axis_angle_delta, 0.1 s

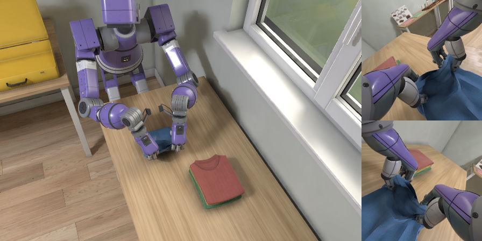R 615 -60 862, -17 6 -98, 95 29 -15, 7, tips 16 36 123, 21 59 125, 4 58 125, -13 53 122. L 618 47 862, -17 -6 -98, -95 26 14, 7, tips 16 -36 123, 21 -58 125, 4 -57 125, -13 -53 122. Base. Camera 1342 -269 2013, -57 27 -77, 39 92 3

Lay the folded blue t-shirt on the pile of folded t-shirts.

right position: -0.1 -0.1 1.6; rotation: -0.24 -0.97 -0.04 1.4; gripper: 0.1; thumb: 0.0 0.7 -0.2; index: 0.0 -0.6 -0.2; middle: 0.0 -0.3 -0.1; ring: 0.0 0.0 0.0
left position: -0.1 0.1 1.6; rotation: -0.24 -0.97 -0.01 1.3; gripper: 0.0; thumb: -0.1 -0.8 -0.2; index: 0.0 0.7 -0.2; middle: 0.0 0.2 -0.1; ring: 0.0 0.1 0.0
